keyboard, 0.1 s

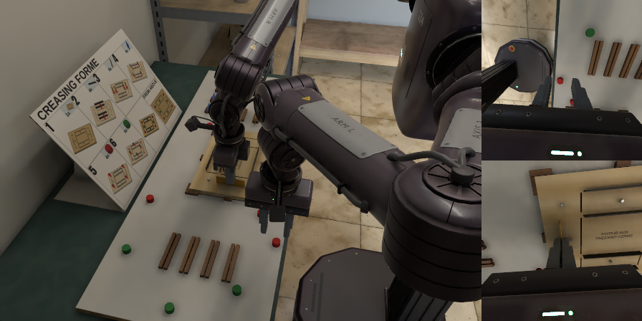R -28 674 668, 0 100 0, 22 0 98, 1. L 63 597 458, 0 100 0, -98 0 22, 32. Base. Camera 733, 0 68 73, 100 0 0

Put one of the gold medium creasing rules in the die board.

R> x1
